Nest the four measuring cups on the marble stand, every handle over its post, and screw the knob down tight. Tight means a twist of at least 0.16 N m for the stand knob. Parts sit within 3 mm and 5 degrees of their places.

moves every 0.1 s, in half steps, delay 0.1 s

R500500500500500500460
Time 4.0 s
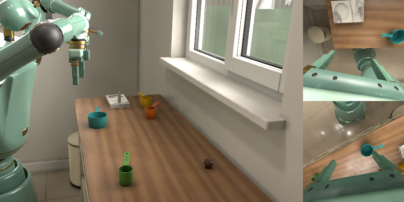C517 R431577559500600500497500600110e424525487 L418573643501600500502500400110e356506680

R499500501500502500460
R499502504500504500460 L499498499
R502504510500510500470
R505508515500516500500
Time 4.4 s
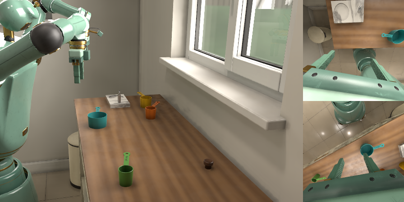C517 R431577560500600500500500600044e424525488 L418573643501600500502500400110e357506680

R508514524500522500500 L499500501
R512518529500528500500
R512520535500534500500
R512522538501536499500
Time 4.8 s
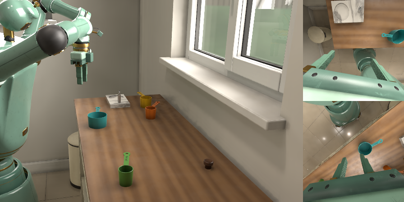C517 R433580565500600500518500598040e426527493 L418573643501600500502500400110e356506680

R512524538501536499500
R512526538500538500500
R512526538500538500500
R512526538501538499500
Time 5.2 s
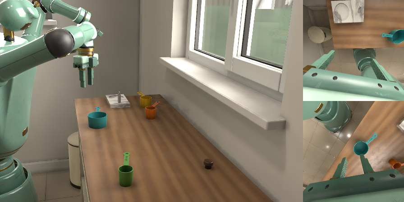C517 R436586574500600499546501589040e429530501 L418573643501600500502500400110e356506680

R513528536501536499500
R513528533501536499500
R512530532500538500500
R512532532500538500500
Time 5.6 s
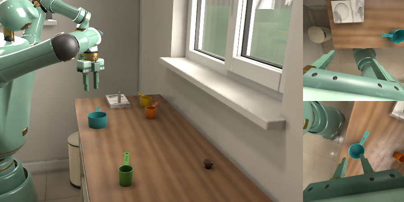C517 R439592581500600499569500572040e431535509 L418573643501600500502500400110e356506680

R510534531501536499500
R509536529501536499500
R509538526501538499500
R507538525501538499500
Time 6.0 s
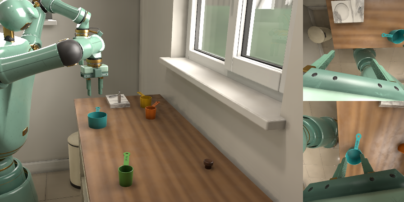C517 R441600588500600499587501550040e432540516 L418573643501600500502500400110e356506680

R505538521500536500500
R504538514500534500500
R502536510501528499500
R503530505501524499500
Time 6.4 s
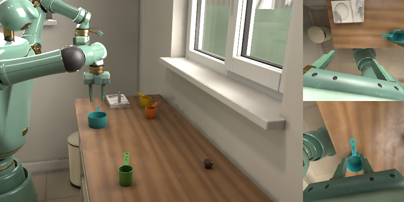C517 R442608592500600499596501528040e433547521 L418573643501600500502500400110e356506680

R500520503500518500500
R499512501500510500500
hold
R499500499
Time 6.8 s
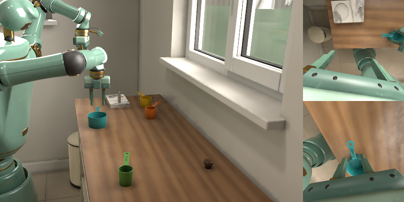C517 R443613593500600499599500514040e434550522 L418573643501600500502500400110e356506680

hold
hold
hold
hold
hold
R499498499
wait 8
R497502500500502500494
R497506500
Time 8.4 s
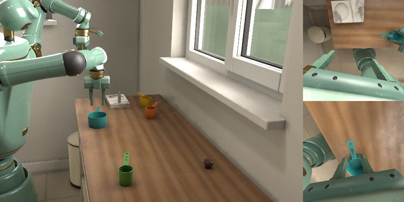C517 R443613593500600500599500514040e434550521 L418573643501600500502500400110e356506680

R499512501
R499516501500498500496
R497520500
R497522500500498497500
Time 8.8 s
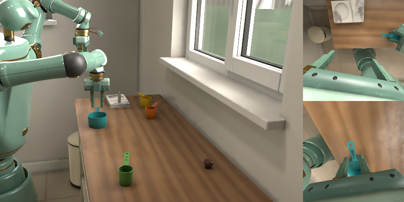C517 R442616593500600499599500514030e434552522 L418573643501600500502500400110e356506680

R497522500
R497520500
R499514499
R499506499
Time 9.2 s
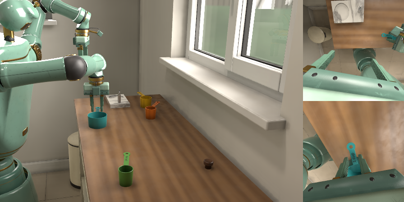C517 R442621593501600499599499515030e434554522 L418573643501600500502500400110e356506680

R500502500
hold
hold
R499500499500500500494
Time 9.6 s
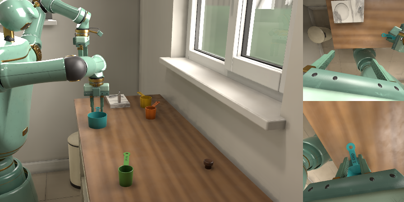C517 R442622593501600499599499515030e434555522 L418573643501600500502500400110e356506680

hold
R499498499500500500494
hold
R499498501500500500494
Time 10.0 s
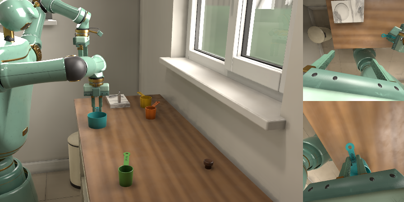C517 R442622593501600499599499515018e434555522 L418573643501600500502500400110e356506680

hold
R500500500500500500494
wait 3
R499496499
R499492499
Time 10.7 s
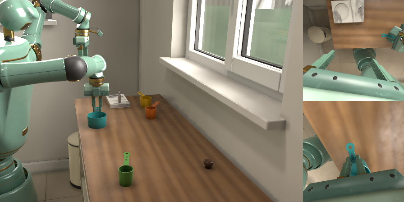C517 R442622593501600499599500515015e434555522 L418573643501600500502500400110e356506680

R499486501
R499480501
R500472503500502500500e499490501
R502464504500506500500e497488503
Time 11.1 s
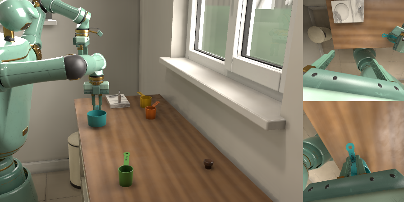C517 R442619593501600499599499515015e434554522 L418573643501600500502500400110e356506680

R500460506500518500500
R500460508500530500500
R501462511500536500500
R502464513500536500500
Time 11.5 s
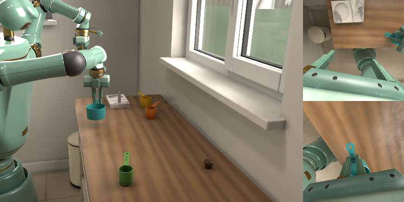C517 R442611594501600500600499501015e433550523 L418573643501600500502500400110e356506680

R504464517500534500500
R504464520500536500500
R506466524500536500500
R506470527500534500500
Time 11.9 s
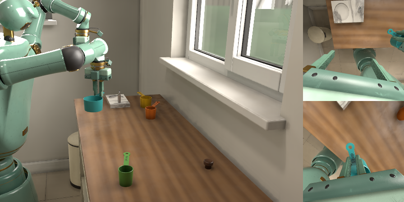C517 R443603598500600499597500474015e431547527 L418573643501600500502500400110e356506680

R504476528500534500500
R504480528500532500500
R506484524499526499500
R505490521500520497500
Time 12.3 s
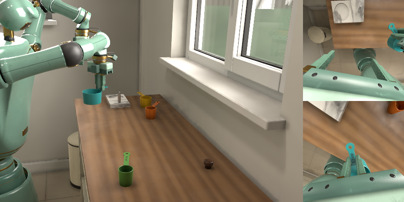C517 R444598604499600499587500450015e428544534 L418573643501600500502500400110e356506680

R504494514501512499500
R502496507500506500500
R499496501500504500500
R497498500
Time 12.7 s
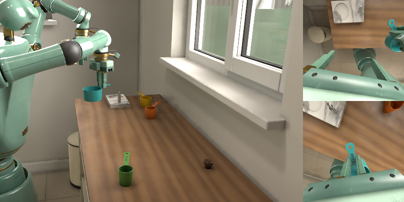C517 R445596607500600499581500441015e427544538 L418573643501600500502500400110e356506680

hold
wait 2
B500500501
R500500497 B500500502
R500500494500502500500 B501499503
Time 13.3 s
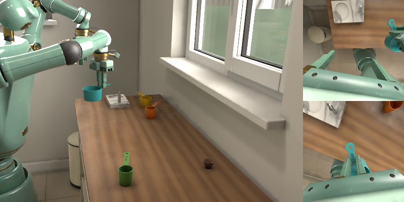C517 R445596608500600499580500441015e427544538 L418573643501600500502500400110e356506680

R501498493 B501499504
R502498491500502500500 B501499505
R500498492500502500500 B501499506
R501498490500504500500 B501498508
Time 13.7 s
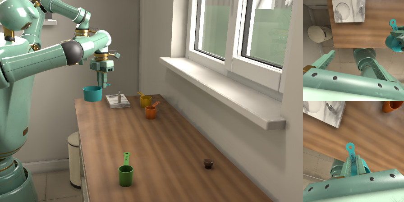C517 R445596607500600499580500440015e428544538 L417573644501600500504500400110e355506680

R501498490 B501498509
R501498487500504500500 B501498509
R502500486500504500500 B502498510
R502500486499504501500 B502498511
